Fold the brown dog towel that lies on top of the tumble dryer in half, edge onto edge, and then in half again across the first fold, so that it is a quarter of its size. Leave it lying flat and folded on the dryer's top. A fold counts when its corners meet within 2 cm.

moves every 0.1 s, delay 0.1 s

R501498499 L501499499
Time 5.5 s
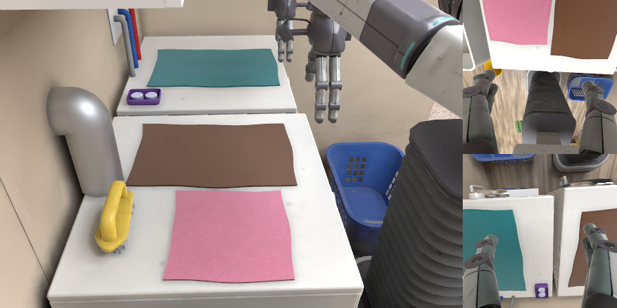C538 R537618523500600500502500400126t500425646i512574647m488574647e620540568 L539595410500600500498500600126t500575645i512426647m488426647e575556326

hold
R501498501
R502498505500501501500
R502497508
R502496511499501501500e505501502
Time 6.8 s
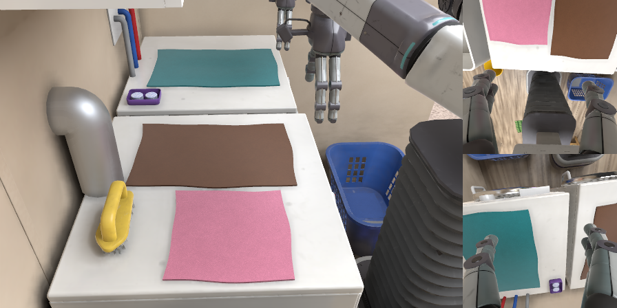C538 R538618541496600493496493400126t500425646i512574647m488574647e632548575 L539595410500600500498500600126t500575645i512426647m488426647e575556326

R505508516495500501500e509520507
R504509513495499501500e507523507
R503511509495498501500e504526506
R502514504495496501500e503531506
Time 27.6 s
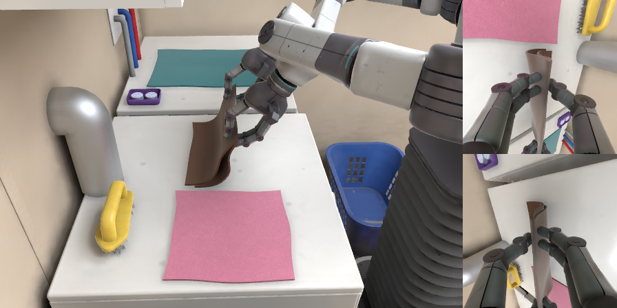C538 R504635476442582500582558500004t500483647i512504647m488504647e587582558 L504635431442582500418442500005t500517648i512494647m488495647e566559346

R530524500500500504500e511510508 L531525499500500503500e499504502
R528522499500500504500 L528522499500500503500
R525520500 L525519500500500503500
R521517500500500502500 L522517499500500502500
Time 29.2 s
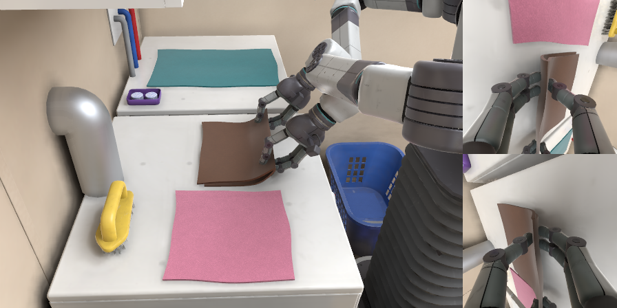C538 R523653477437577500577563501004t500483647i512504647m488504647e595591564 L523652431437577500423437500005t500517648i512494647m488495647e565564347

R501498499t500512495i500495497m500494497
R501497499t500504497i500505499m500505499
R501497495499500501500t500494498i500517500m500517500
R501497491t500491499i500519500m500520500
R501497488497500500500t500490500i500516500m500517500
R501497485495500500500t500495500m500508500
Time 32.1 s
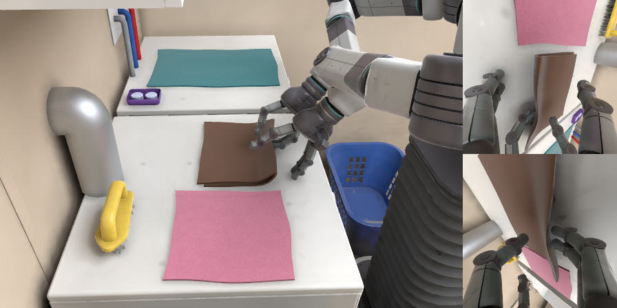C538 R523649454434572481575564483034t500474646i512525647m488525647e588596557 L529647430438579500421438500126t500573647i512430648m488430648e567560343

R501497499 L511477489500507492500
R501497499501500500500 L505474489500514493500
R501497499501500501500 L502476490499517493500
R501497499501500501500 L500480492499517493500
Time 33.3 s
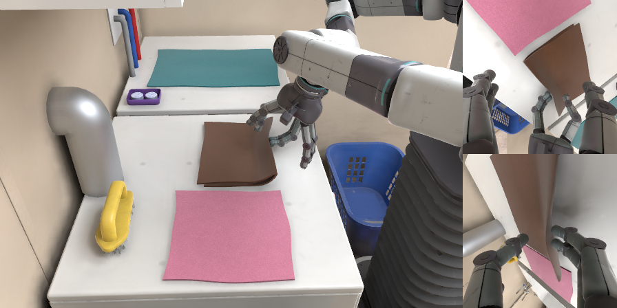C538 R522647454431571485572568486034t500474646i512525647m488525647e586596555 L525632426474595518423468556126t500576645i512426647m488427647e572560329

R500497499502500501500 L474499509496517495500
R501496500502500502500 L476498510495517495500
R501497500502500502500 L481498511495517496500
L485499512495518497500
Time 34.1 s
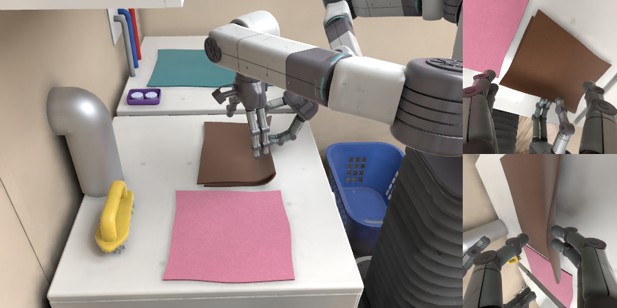C538 R522646454428569490570571490034t500474646i512525647m488525647e584596553 L507633437496599510460489591126t500576645i512426647m488427647e563567354

R501498499 L493507524495518499500
L494508525495518499500
R500498500501500500500 L496507526495516500500
L498507524496515501500
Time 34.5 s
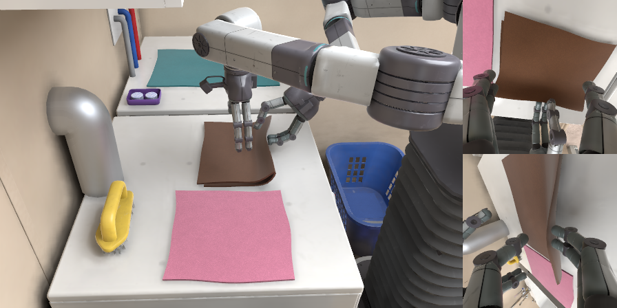C538 R522645454428568491569572490034t500474646i512525647m488525647e584596552 L503636447501600503486497599126t500576645i512426647m488427647e562570372

R501498499 L500504515498509501500
hold
hold
hold
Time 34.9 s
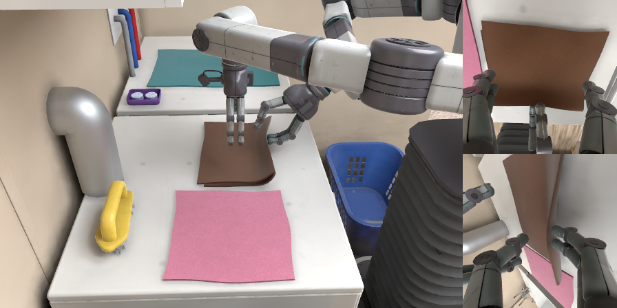C538 R522645454428569491569572490034t500474646i512525647m488525647e583596552 L502638454500600499500501600126t500576645i512426647m488427647e564572383

R501499499500500501500
R501499500500500500500t500502500i500497500m500497500
R500501499502499495500t500504499i500497499m500497499
R498503498504499490500t500502500i500498500m500498500
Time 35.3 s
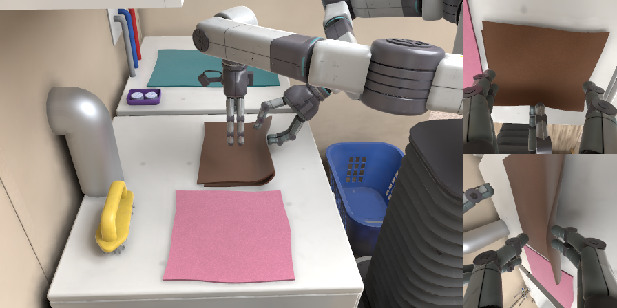C538 R522646454428569491570571491032t500475646i512524647m488524647e583595552 L502638454500600499499501600126t500576645i512426647m488427647e564572383

R497506498505499487500
R498508498505499486500
R498510498504499486500
R499511498504499487500
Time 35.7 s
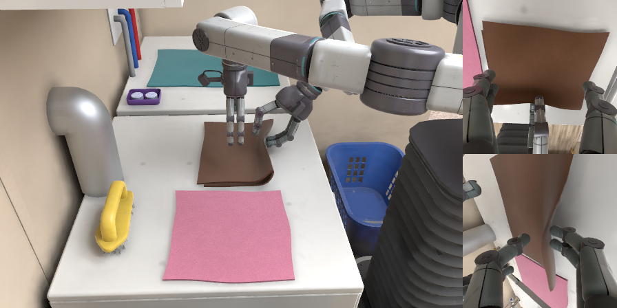C538 R521649454441581495581559496030t500476646i512523647m488523647e580593549 L502638454500600499499501600126t500576645i512426647m488427647e564572383

R499511498505499487500
R498510499505500488500
R499506499502500492500
R501503499
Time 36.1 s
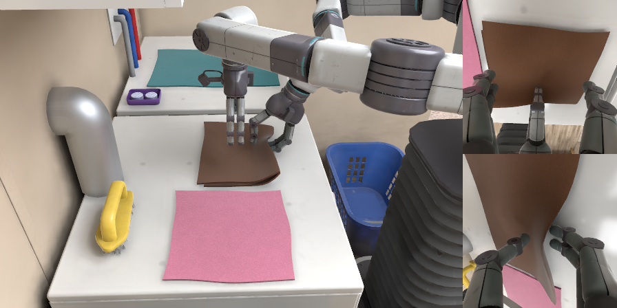C538 R520654454458591500591542500030t500476646i512523647m488523647e576592544 L502638454500600499499501600126t500576645i512426647m488427647e564572383

hold
hold
R501499499
hold
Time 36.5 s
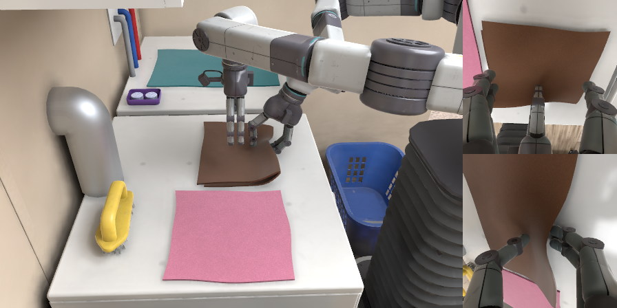C538 R520656454460592500592540500030t500476646i512523647m488523647e576592544 L502638454500600499499501600126t500576645i512426647m488427647e564572383

hold
hold
Rt500505500i500495500m500495500
R503499499
R504500499t500505500i500494500m500494500e498497499
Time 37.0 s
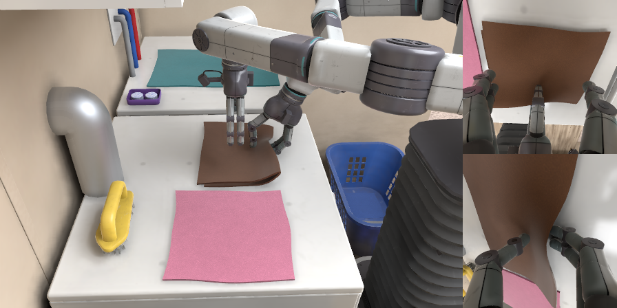C538 R520656453460592500592540500028t500477646i512522647m488522647e576592544 L502638454500600499499501600126t500576645i512426647m488427647e564572383

R504500500t500505500i500494500m500494500e498496498
R504499500t500505500i500494500m500494500e500501499
R504499499t500505500i500494500m500494500e500502499
R504500499t500506500i500494500m500494500
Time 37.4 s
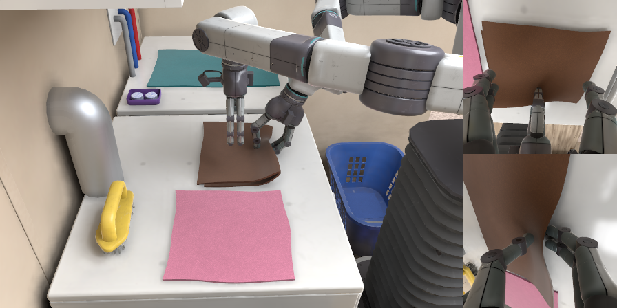C538 R521656454460592500592540500015t500484646i512515647m488514647e576591544 L502638454500600499499501600126t500576645i512426647m488427647e564572383

Rt500506499i500493499m500494499
Rt500507499i500493499m500494499
Rt500502499i500492499m500494500
Ri500497499m500494500
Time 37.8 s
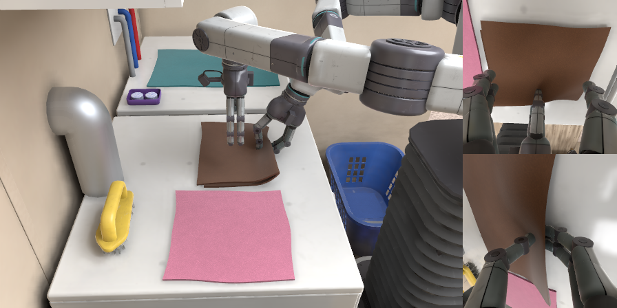C538 R522656454460592500592540500008t500486647i512512648m488509647e576591544 L502638454500600499499501600126t500576645i512426647m488427647e564572383

Rm500493499
Rt500505498i500496498m500497498
Rt500508497i500493498m500496498
Rt500511496i500491497m500494497
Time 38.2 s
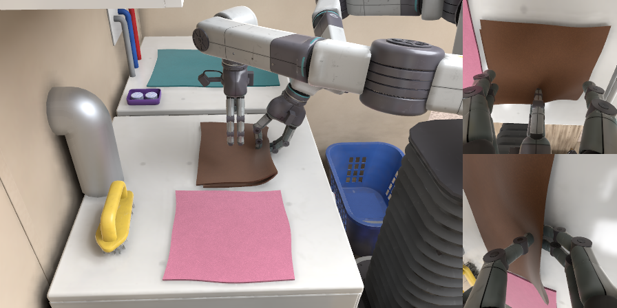C538 R522656454460592500592540500007t500484647i512510647m488506648e576591544 L502638454500600499499501600126t500576645i512426647m488427647e564572383

Ri500492497
hold
hold
R504496499501500504500
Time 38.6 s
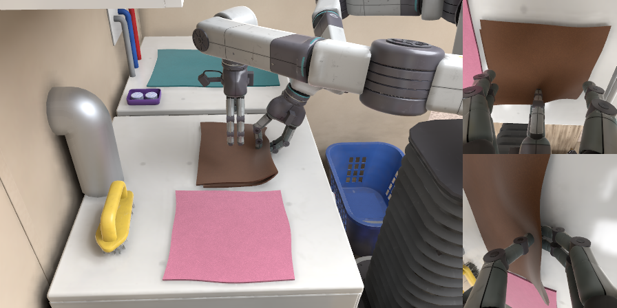C538 R522656454460592500592540500006t500485647i512508647m488506647e576591544 L502638454500600499499501600126t500576645i512426647m488427647e564572383

R506493499500500509500
R506490499500500513500
R506489500500500515500
R507488500500500515500
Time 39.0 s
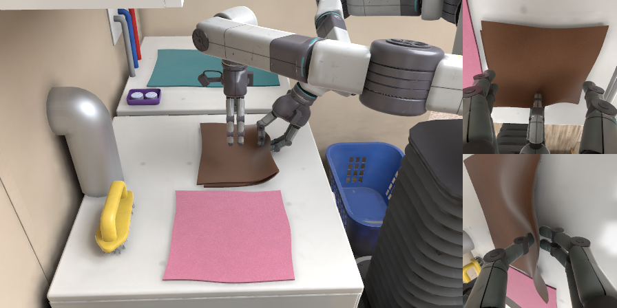C538 R523654453450586500586550500004t500485647i512506646m488506647e577592545 L502638454500600499499501600126t500576645i512426647m488427647e564572383

R507488499500500516500
R507487499500500517500
R507489499500500516500
R507489499500500516500
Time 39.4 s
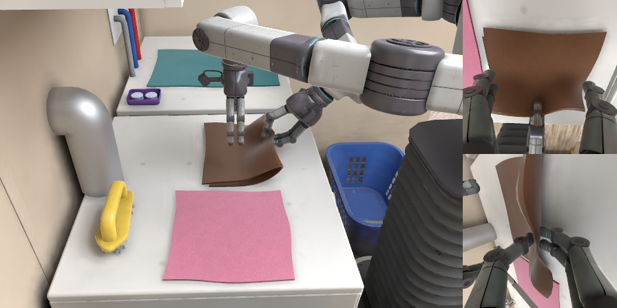C538 R526648454429570500570571500004t500485647i512505646m488505647e579595547 L502638454500600499499501600126t500576645i512426647m488427647e564572383

R506489499500500515500
R506491499500500514500
R505493499500500511500
R503495499500500507500
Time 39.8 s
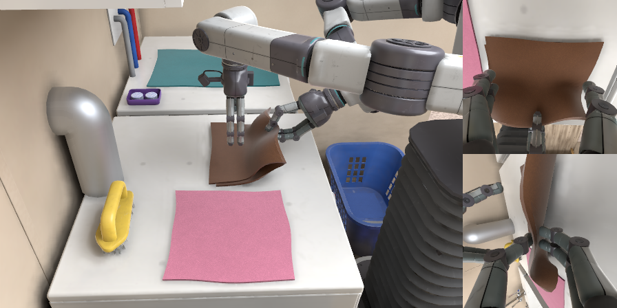C538 R527645454417556500556583500004t500485647i512505645m488505647e580598547 L502638454500600499499501600126t500576645i512426647m488427647e564572383

hold
hold
hold
hold
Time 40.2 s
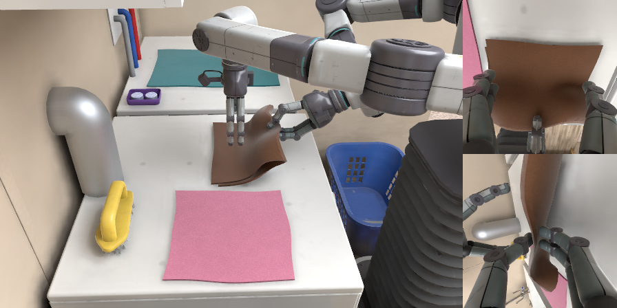C538 R528644454414551500551586500004t500485647i512505645m488505647e580599547 L502638454500600499499501600126t500576645i512426647m488427647e564572383

hold
R500499498
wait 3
R501497500t500509496i500498499m500496498
R500496500t500503497i500505500m500504499
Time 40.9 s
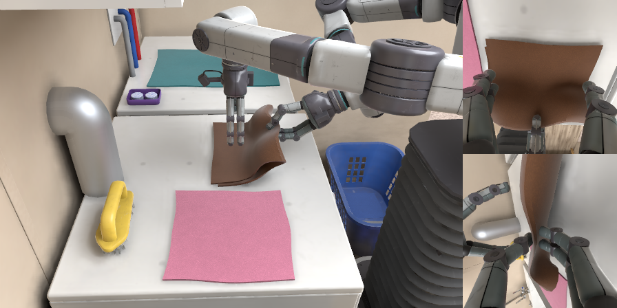C538 R527644453414551500551586500004t500485647i512505645m488505647e580599547 L502638454500600499499501600126t500576645i512426647m488427647e564572383

R499495499t500496498i500512501m500512500
R499495499t500494499i500514501m500514500
R499496499t500493500i500512501m500512500
R500496499i500506500m500506500
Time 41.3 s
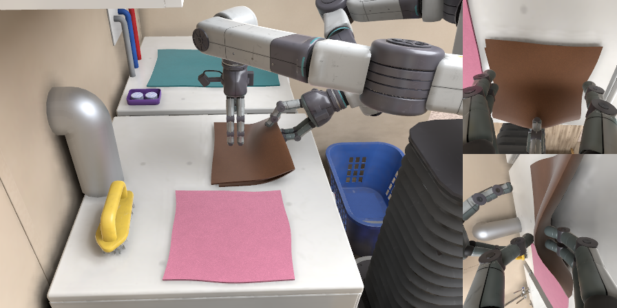C538 R527643454414551500551586500019t500481645i512517646m488517646e580598547 L502638454500600499499501600126t500576645i512426647m488427647e564572383

Rt500499500i500502500m500502500
hold
Ri500499500m500499500
hold
L502499499
L507502499500501499500
L513505499500501498500
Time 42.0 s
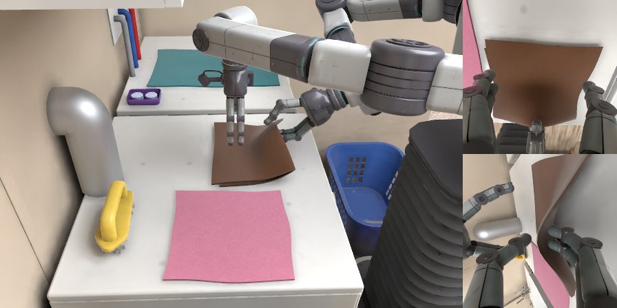C538 R527642454414551500551586500025t500479645i512520646m488520646e580598547 L502638454500600499499501600126t500576645i512426647m488427647e564572383

L517507499500501497500
L518510498500501496500
L517514498500500496500
L517517499500500497500
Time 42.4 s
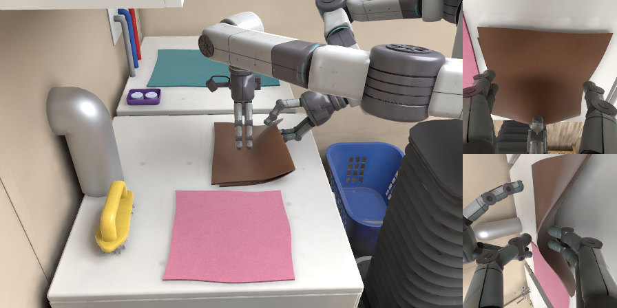C538 R527642454414550500550586500025t500479645i512520646m488520646e580598547 L508642454504600499501501600126t500576645i512426647m488427647e563574380

L513518500
L509517499
L506516499e501506501
L504514499
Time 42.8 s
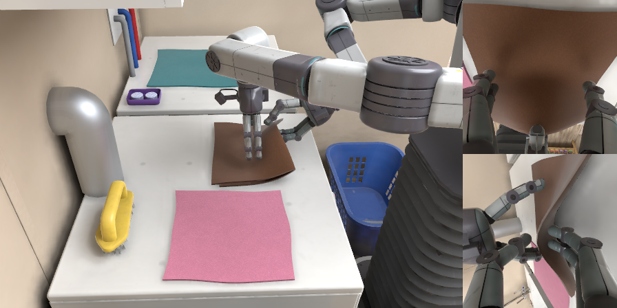C538 R527642454414551500551586500025t500479645i512520646m488520646e580598547 L514650454507600499501501600126t500576645i512426647m488427647e563577378

L503510500
L502508499
L501503499
Lt500499500
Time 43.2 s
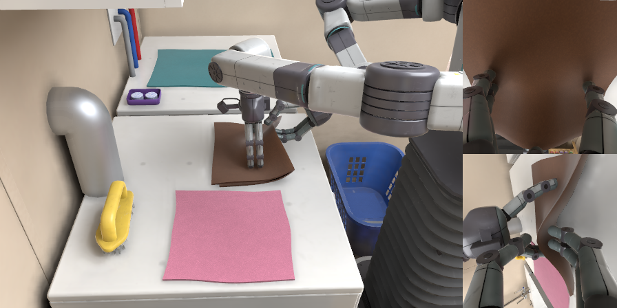C538 R527642454414551500551586500025t500479645i512520646m488520646e580598547 L514656454507600499501501600126t500576645i512426647m488426647e563579378

Lm500499500
L501499498
Lt500499501
Lm500501500
Lt500495501i500503500m500504500
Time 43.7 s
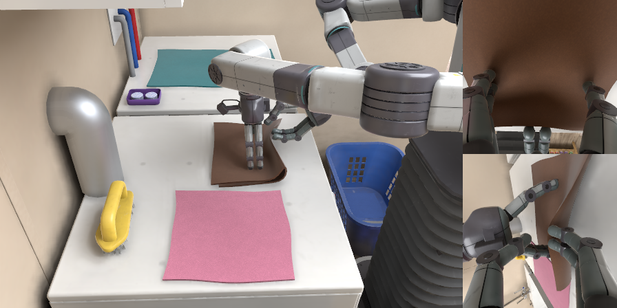C538 R527642454414551500551586500025t500479645i512520646m488520646e580598547 L514656454507600499501501600126t500576645i512426646m488425647e563579378

Lt500490500i500509500m500509500
Lt500488500i500512500m500511500
Lt500489500i500512500m500511500
Lt500491500i500512500m500511499
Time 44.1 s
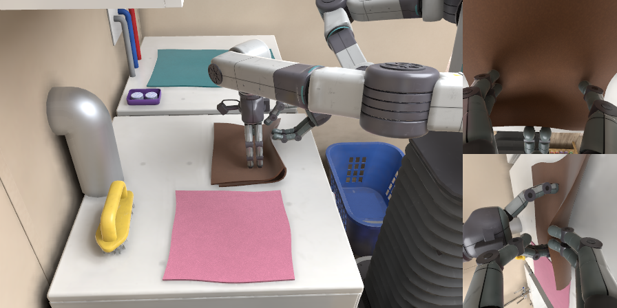C538 R527642454414550500550586500025t500479645i512520646m488520646e580598547 L514656454507600499501501600116t500567645i512434647m488434647e563579378

Lt500493500i500513500m500511499
Lt500494500i500513500m500511500
Lt500493500i500513500m500513500
Lt500492500i500513500m500512500
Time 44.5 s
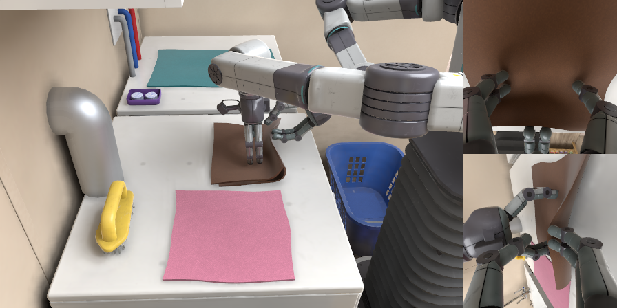C538 R527642453414550500550586500025t500479645i512520646m488520646e580598547 L514656454507600499501501600094t500559645i512447646m488448646e563579378

Lt500491500i500506500m500505500
Lt500490500i500506500m500505500
Lt500490500
Lt500501500i500502500m500501500
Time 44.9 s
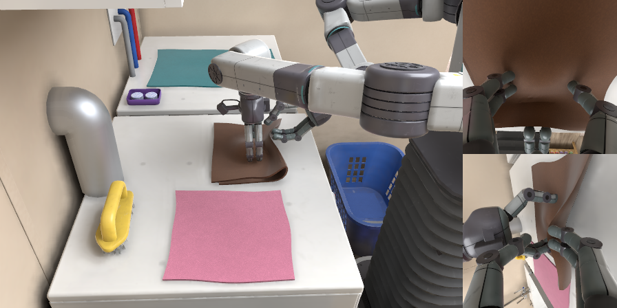C538 R527642454414551500551586500025t500479645i512520646m488520646e580598547 L514656454507600499501501600077t500550645i512455646m488456646e563579378

Lt500497500i500506500m500506500
Lt500491500i500510500m500510500
Lt500487499i500512499m500512499
Lt500487499i500511499m500512499
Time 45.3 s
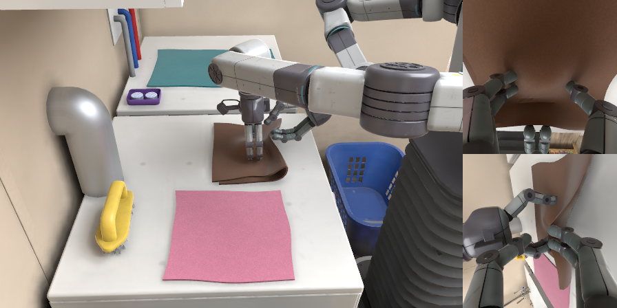C538 R527642454414550500550586500025t500479645i512520646m488520646e580598547 L514656454507600499501501600070t500547645i512460646m488460647e563579378

Lt500489499i500509499m500511499
Lt500493500i500507500m500509500
Lt500496500
Lt500498500m500506500
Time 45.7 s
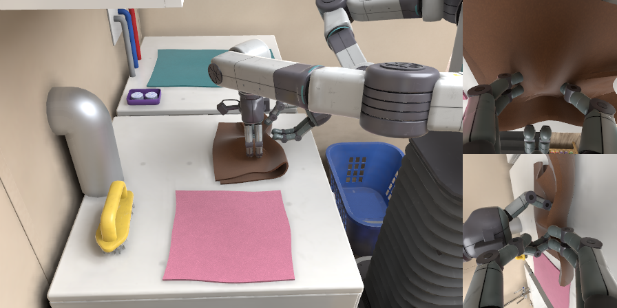C538 R527642453414550500550586500024t500479645i512520646m488520646e580598547 L514656454507600499501501600048t500535645i512471645m488469646e563579378

hold
Lt500499500m500504500
Li500501501
Lt500500501i500500501m500503500
L502498500
hold
Lt500499500
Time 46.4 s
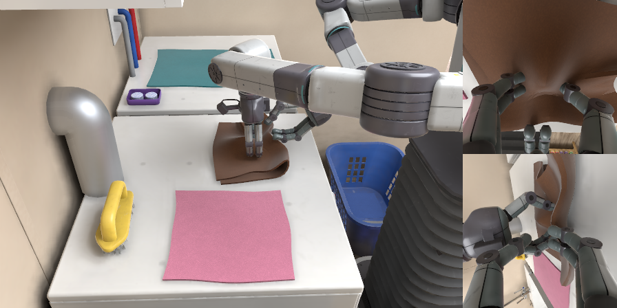C538 R527642453414550500550586500024t500479645i512520646m488520646e580598547 L514656454507600499501501600046t500536646i512473646m488471647e563579378

L501499499
hold
L501498499
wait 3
L501498499
hold
hold
L502498499
hold
L501498498
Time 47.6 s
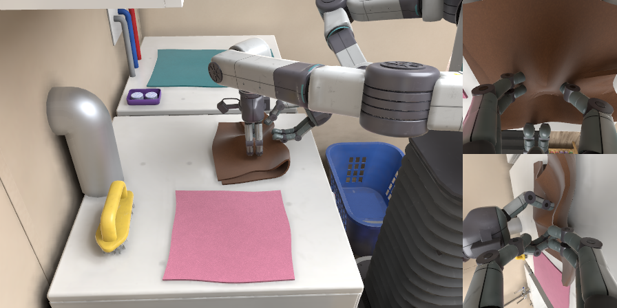C538 R527642454414550500550586500024t500479645i512520646m488520646e580598547 L515655454507600499501501600046t500536646i512473647m488472647e563579378

Li500501500
L501498499
hold
R501498499500500499500t500497500i500503500m500503500 Li500499500m500501500
R503496499500500495500 Lt500509502i500489503m500490503
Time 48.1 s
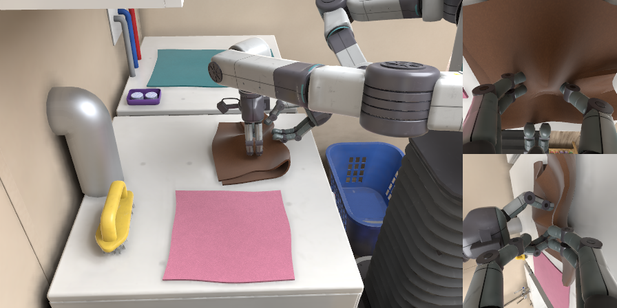C538 R527642454414551500551586500025t500479645i512520646m488520646e580598547 L514655454507600499501501600045t500536646i512474647m488473647e563579378

R505493499501500490500 L501499499t500527503i500473503m500474503
R507492500501500486500e498487502 L501500499t500537500i500458500m500458500
R508492499500500485500e498485502 L502501499t500529497i500464497m500468498
R507492499500500485500 Lt500520494i500469493m500478496
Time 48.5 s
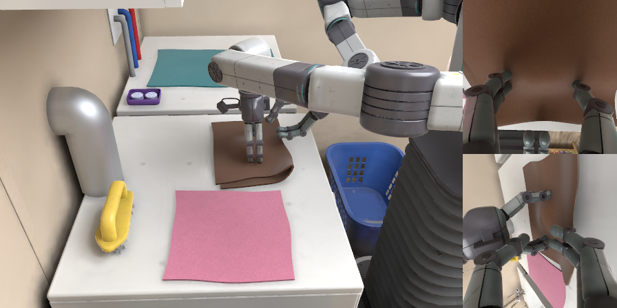C538 R529640454423564500564577500030t500476645i512523646m488523646e579594548 L514655454507600499501501600107t500565649i512442650m488440650e563579378

R506492499499502487500 L501501499t500515493i500479492
R504495499491510492500 Li500493497
R502497499482520497500 Lt500501500i500503501
R502498500474529500500 Lt500494503i500507503
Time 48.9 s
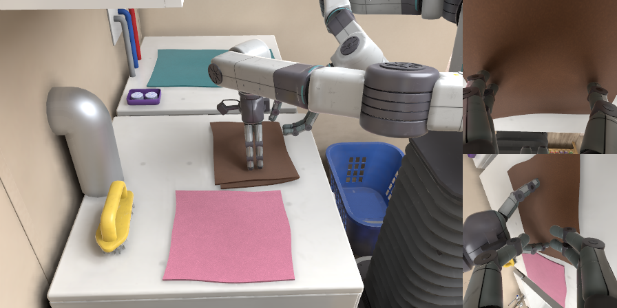C538 R531638453434575500574566486030t500476645i512523646m488523646e579591548 L514656454507600499501501600126t500582642i512420644m488426647e563579378

R501498499469535500500
R501499499466539500500
R501499499465540500500 Lt500498501
R501499499465540500500e507523497 Lt500498501
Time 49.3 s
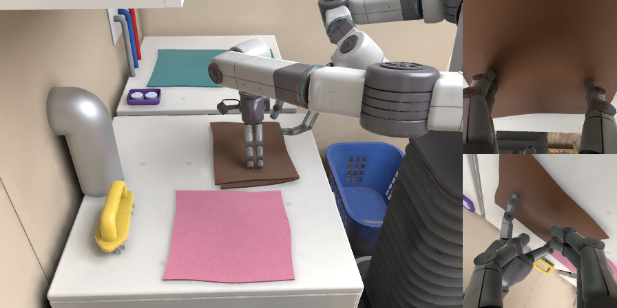C538 R531638454434575500549544425030t500476645i512523646m488523646e582601548 L514656454507600499501501600126t500576645i512425646m488426647e563579378

R501499499465540500500
R501499499466539500500 Lt500498501
R501498499466539501500
R501498499465541501500
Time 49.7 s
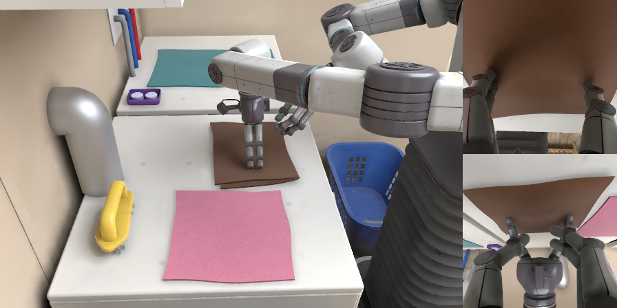C538 R531638454434575500494495400030t500476645i512523646m488523646e585611546 L514656454507600499501501600126t500575645i512425646m488426647e563579378

R501499499465540500500e511526490
R501499499466538500500
R501499499467538500500
R501499499468536500500
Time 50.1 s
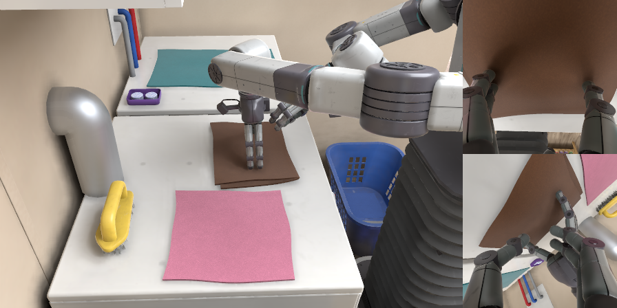C538 R531638454434575500442449436030t500476645i512523646m488523646e590623542 L514656454507600499501501600126t500575646i512425646m488426647e563579378

R501499499471533501500
R501499499477527501500e509518488
R502499499482521500500
R501498499490512500500
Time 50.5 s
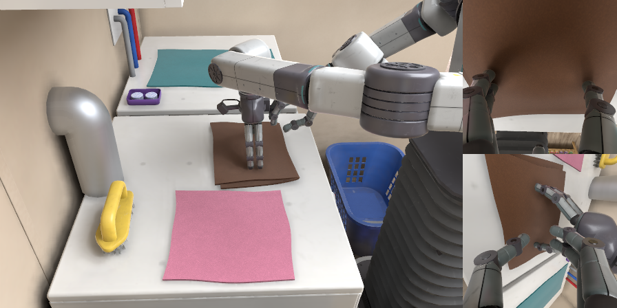C538 R531638454434575500425434491030t500476645i512523646m488523646e596634536 L514656454507600499501501600126t500575646i512425646m488426647e563579378

R501498499
hold
hold
hold
Lt500498500
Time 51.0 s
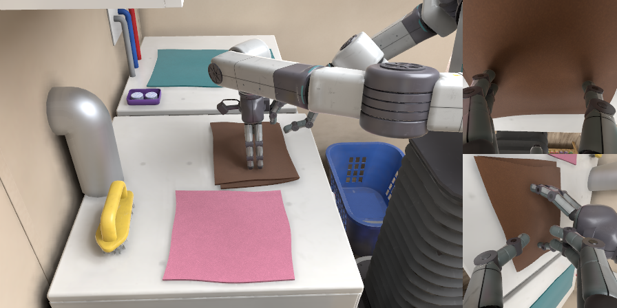C538 R531638454434575500425434500030t500476645i512523646m488523646e597636534 L514656454507600499501501600126t500574646i512425646m488426647e563579378

hold
Lt500499500
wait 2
R504500499t500494500i500506500m500506500 Lt500494500i500507500m500506500
R506502499500500501500t500491500i500509500m500509500 Lt500488500i500512500m500511500
R508504500500500502500 Lt500488500i500512500m500511500
R509505500 Lt500490500i500512500m500510499
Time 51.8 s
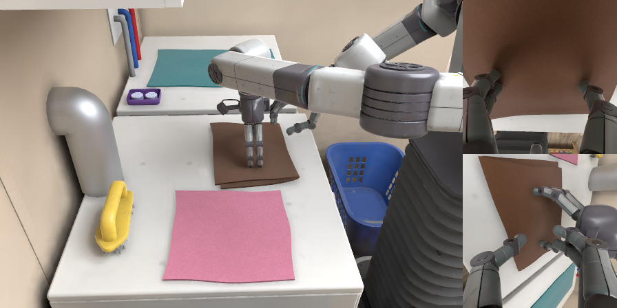C538 R532639454433574500426433500043t500469645i512529647m488529646e598637535 L514656454507600499501501600115t500566645i512434646m488435647e563579378

R510506500500500502500 Lt500492500i500513500m500511499
R510508500500500502500 Lt500494500i500513500m500511500
R508511500500500502500 Lt500494500i500513500m500512500
R506512500500500502500 Lt500493500i500506500m500506500
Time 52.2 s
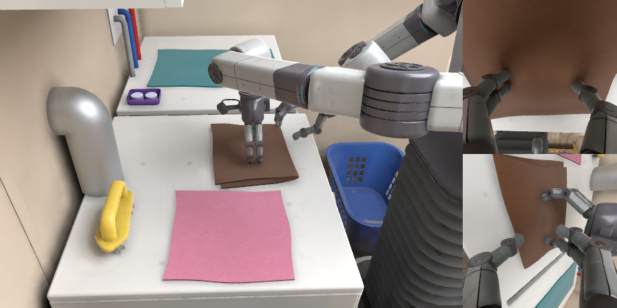C538 R536643454431572500428431500048t500467645i512532647m488532646e601638537 L514656454507600499501501600093t500558645i512448646m488448647e563579378

R504513500500500502500 Lt500492500i500506500m500505500
R503512500500500502500 Lt500491500m500504500
R503511500500500502500 Lt500498500i500505500m500504500
R502509500 Lt500487500i500515500m500513499
